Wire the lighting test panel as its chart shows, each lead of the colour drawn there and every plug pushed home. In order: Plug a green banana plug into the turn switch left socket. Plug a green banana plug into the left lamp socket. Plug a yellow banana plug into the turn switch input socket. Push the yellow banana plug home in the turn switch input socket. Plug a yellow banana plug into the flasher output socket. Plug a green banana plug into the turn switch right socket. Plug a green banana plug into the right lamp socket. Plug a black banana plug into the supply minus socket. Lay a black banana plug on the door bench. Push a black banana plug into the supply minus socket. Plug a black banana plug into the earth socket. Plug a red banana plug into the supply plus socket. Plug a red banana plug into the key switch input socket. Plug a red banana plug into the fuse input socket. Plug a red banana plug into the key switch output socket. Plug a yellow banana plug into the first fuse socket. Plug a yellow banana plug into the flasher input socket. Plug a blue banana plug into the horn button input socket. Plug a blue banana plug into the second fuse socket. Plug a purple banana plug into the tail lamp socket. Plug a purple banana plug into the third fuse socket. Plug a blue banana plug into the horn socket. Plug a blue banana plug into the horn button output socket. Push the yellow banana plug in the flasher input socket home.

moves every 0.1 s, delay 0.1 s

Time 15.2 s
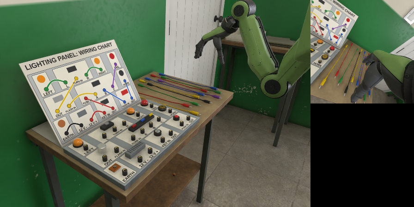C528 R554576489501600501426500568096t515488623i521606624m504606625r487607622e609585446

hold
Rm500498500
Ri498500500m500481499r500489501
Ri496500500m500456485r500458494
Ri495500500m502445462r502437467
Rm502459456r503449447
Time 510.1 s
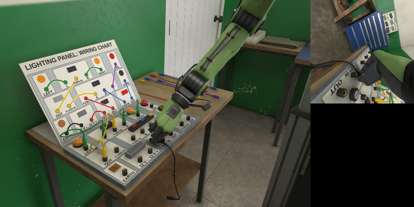C528 R501621409447582521462500407000t515537624i516558626m507545563r490543556e578533459

R502488499500495502500t503512496i502484494
R501488499500495502500t501511496
R501489500500495502500t501511496i502488495
R500491500500496502500t500499501i500501501m500498512r500497510
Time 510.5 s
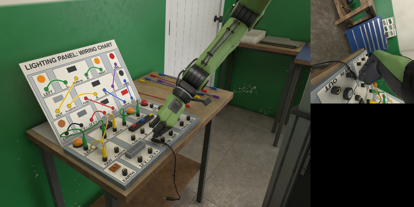C528 R502616409444581517469499405000t515541623i517551624m507545562r490543556e577529462

R501495500t500500501i500500501
R500498499500499500500t500501501r500498509
R500499500t500503501i500498500r500500503
Rt501505498i501494498
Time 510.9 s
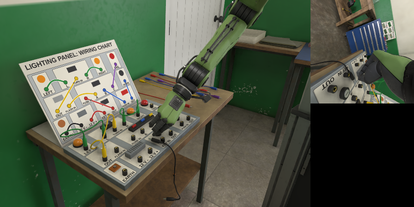C528 R502614409442580515472498404000t515540624i517553626m507543574r490540566e577527464

R500500500t502516494i503482493m500500498r500500498
Rt503526488i505472487m500500497r500500497
Rt503528487i505471485m500500497r500500497
Rt503524489i503475487
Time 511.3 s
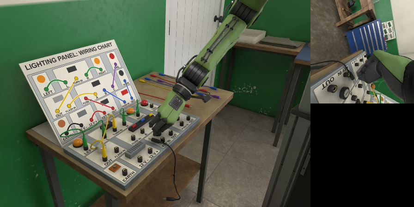C528 R502614409443580515472498404000t514542624i518549625m507543572r490540564e576527465

R500501500500501500500t504510495i501493496m500500501r500500501
R499501500500502499500t503493500i498511501m500500503r500500503
R499502501500504497500t503487501i497519502
R498503501500507496500i498514500
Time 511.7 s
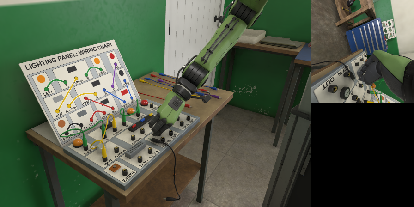C528 R502615409444581517470499405000t514539623i517554625m507543573r490540565e576528464

R497505502499508495500i499508500
R498506501499507496500
R499507501500504498500
R500507500500502500500t500499500
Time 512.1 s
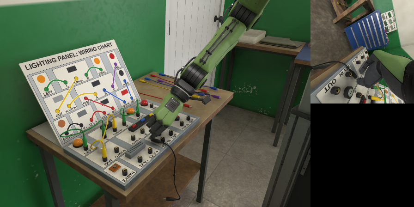C528 R501617410451584521460500408010t515529625i515565626m507543574r490540566e576529463

R500508500
R500508499
R500507499
R500506500501500501500
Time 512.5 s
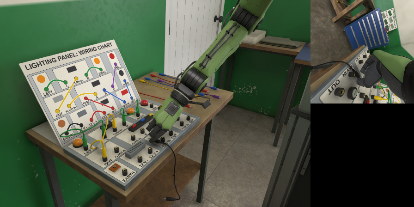C528 R501620410450584522459500409011t515528625i515565626m507543574r490540566e577532460

R500506500
R501505500
R501503500
hold
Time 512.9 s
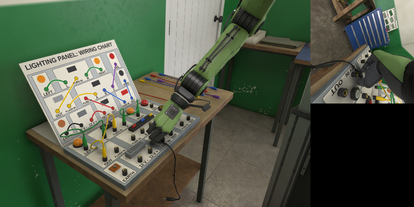C528 R501622410450583522459500409011t515528625i515565626m507543574r490540566e578533458

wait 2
Rt500505500i500495500
R501502501t500506500
Ri501494500
Rt501506500i501493500
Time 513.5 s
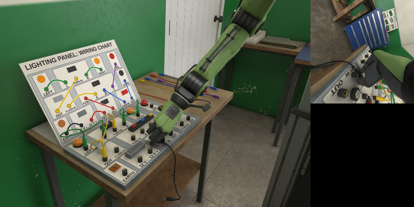C528 R501622410449583522459500409007t514531625i515563626m507543574r490540566e578533458

Rt500505500i501492500
Rt500505500i501491499
Rt501506498i502490497
Rt502517494i504480492m500500498r500500498
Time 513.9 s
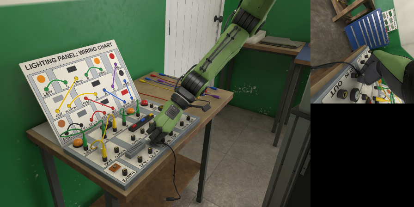C528 R501622409449583522460499409002t515535625i515560627m507543574r490540566e578533458

Rt503526488i505471486m500500497r500500497
Rt503528487i506470485m500500497
Rt503528487i505469485m500500497r500500497
Rm500500497r500500497
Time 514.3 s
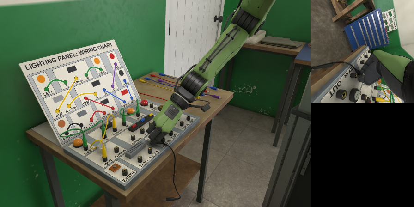C528 R501622409449583522460499409000t515537624i516559626m507543571r490540563e577534458

Rm500500497
Rm500500497r500501497
hold
Rm500500497r500501497
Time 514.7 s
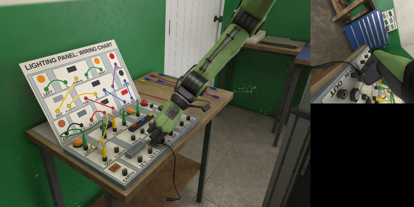C528 R501622409449583522460499409000t515537624i516559626m507544568r490541560e578534458

hold
Rt503521492i505476490
Rt501507498i501492498m500500501r500500501
Rt500499500i500501500
Rt500498500i500502500
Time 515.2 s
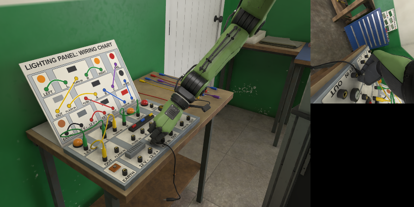C528 R501622409449583522459499409000t515537624i515559626m507544565r490542557e578534458

Rt500497500i500503500m500500501
Rt500497500i500504500
Rt500495499i500505499m500499503r500499504
Rm500499504r500499505
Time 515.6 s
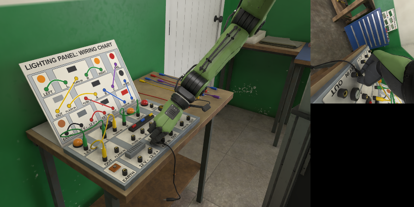C528 R501622410449583522459499409004t515533625i515561626m507544567r490542558e578533458

Rt500496500m500499504r500499506
Ri500504500
Rt501502500i501500500m499501503r500500503
Rt501510498i501492498m499501501r500500499
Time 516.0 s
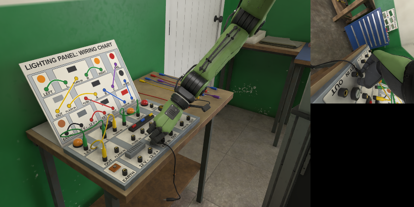C528 R501623410449583522459500409008t514530624i515563625m507542571r490540565e578533458

Rt502518494i502484495m500501498r500500497
Rt503522492i504478492m500500497
R501501501499500500500t502514495i502486495m500500497r500500497
R501500501496500500500t501506498i501492498m500500497r500500497
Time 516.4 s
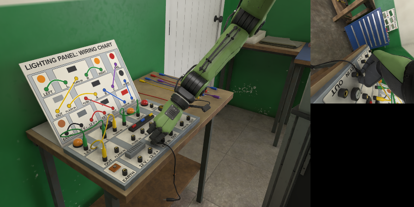C528 R501623410449583522459500409000t515537622i516559624m506544570r490540563e578534458

R501501502493500501500t501506498i500494498m500500497
R500501501494500501500t501502499i500497499m500500497r500501497
Rt501500500i500499500m500500497
Rt502499501i500501500m500501498
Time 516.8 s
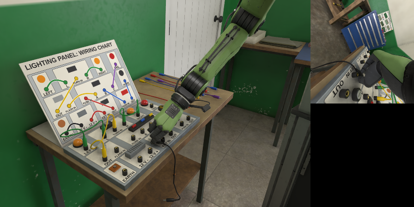C528 R501622410448584516459492409001t514536622i516559624m506544567r490541559e577533459

Rt502500501i500499500r500501500
hold
R500502502t502501500i500497499
Rt502503500i500495499m500500502r500500501
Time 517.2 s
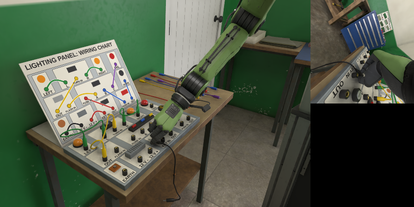C528 R501622409448584516459492409002t514535623i516561625m506544565r490542558e577533459

Rt503511497i502487496
Rt504520492i504479491m500500501
Rt505523490i505477489m500500498r500501498
Rt505524490i504477489
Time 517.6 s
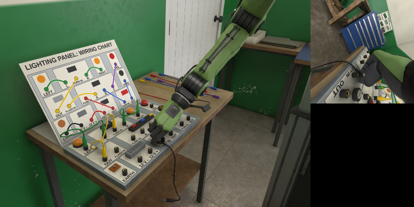C528 R501622410448584516459492409000t514536623i516559624m507544566r490542559e578533459

Rm500500497r500501498
Rm500501498r500500498
hold
hold
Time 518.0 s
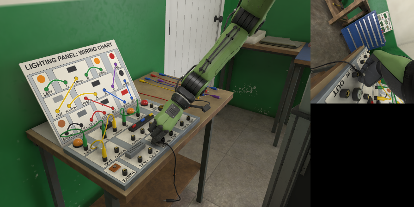C528 R501622410448584516459492409000t514537623i517558624m507545563r490543557e577533459

hold
hold
hold
hold
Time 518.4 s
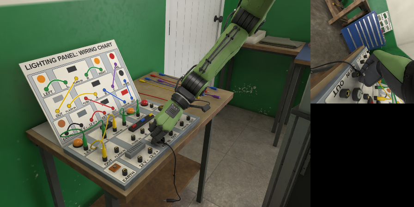C528 R501622410448584516459492409000t514537623i517558624m507545563r490543556e577533459

hold
Rt506523490
hold
hold
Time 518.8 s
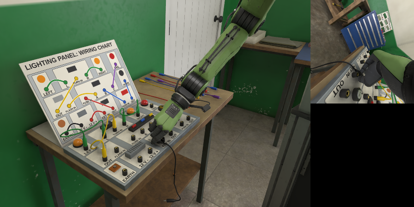C528 R501622410448584516459492409000t514537623i517558624m507545563r490543556e577533459

hold
hold
hold
Rt507523490
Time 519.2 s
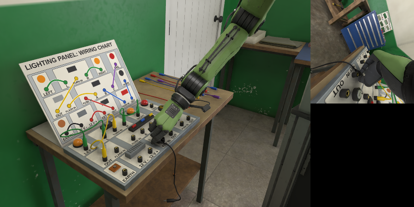C528 R501622410448584516459492409000t514537623i517558624m507545563r490543556e577533459

hold
R500501500
hold
R500499500
R500498500
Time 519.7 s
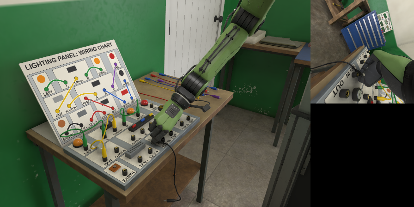C528 R501622410448584516459492409000t514537623i517558624m507545563r490543556e577533459

R500497500t506520492i502480492r500501500
R500496501499500499500t505512496i501488496m500500499
R501496501t504509497i501492497
R500497499t501509497
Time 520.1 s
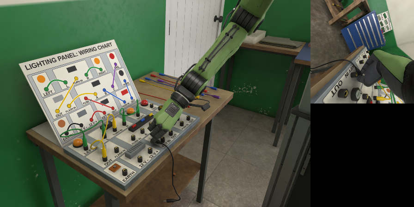C528 R501621410449585515459492409001t518536623i516558624m507545563r490543556e577532460

R500497499
R499496499t499509497
R500497500
R500498500
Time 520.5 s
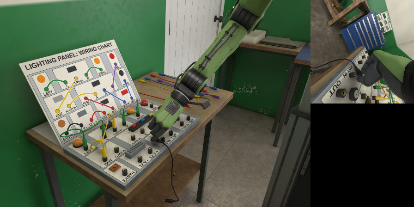C528 R501620410449585515459492409001t519536623i516559624m507545562r490544556e577531461

hold
R500499500
hold
Rt499509497i501490497m500500501
